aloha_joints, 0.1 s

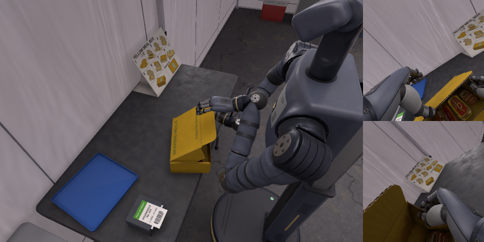R joints 9 44 -72 106 112 79 21, 455 -203 898, 91 41 -6, 41 -91 -2, 0, tips 17 39 124, 26 51 126, 3 52 126, -13 53 121, -27 53 109. L joints 24 -5 -78 123 134 115 -124, 368 -75 1039, 44 4 -90, -89 -7 -44, 78, tips 15 0 124, 21 -93 125, 4 -93 125, -13 -94 121, -28 -95 107. Torso joints 780. Base. Camera 218 621 1759, 25 -63 -73, -94 -34 -3
[0.412, -0.095, -1.354, 2.146, 2.340, 2.002, -2.162, 0.82, 0.015, 0.000, 0.124, 0.021, -0.093, 0.125, 0.004, -0.093, 0.125, -0.013, -0.094, 0.121, -0.028, -0.095, 0.107, 0.160, 0.767, -1.251, 1.845, 1.962, 1.374, 0.371, 0.00, 0.017, 0.039, 0.124, 0.026, 0.051, 0.126, 0.003, 0.052, 0.126, -0.013, 0.053, 0.121, -0.027, 0.053, 0.109, 0.780, 0.000, 0.000, 0.000]

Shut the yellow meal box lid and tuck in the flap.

[0.404, -0.088, -1.369, 2.134, 2.329, 1.989, -2.142, 0.82, 0.015, 0.000, 0.125, 0.021, -0.093, 0.125, 0.004, -0.093, 0.125, -0.013, -0.094, 0.121, -0.028, -0.095, 0.107, 0.161, 0.767, -1.251, 1.843, 1.970, 1.370, 0.368, 0.00, 0.018, 0.071, 0.108, 0.020, 0.035, 0.118, 0.005, 0.042, 0.120, -0.012, 0.049, 0.120, -0.027, 0.053, 0.109, 0.780, 0.000, 0.000, 0.000]
